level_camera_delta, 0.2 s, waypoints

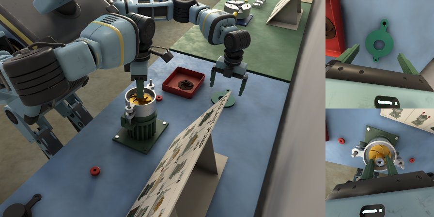R -56 517 699, 0 100 0, 3 0 -100, 33. L 278 641 897, -1 100 0, 89 1 -46, 110. Base. Camera 707, 2 65 76, 100 -3 0

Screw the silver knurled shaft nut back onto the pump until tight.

R500500500500445500500 L500500500500500500500 B500500500
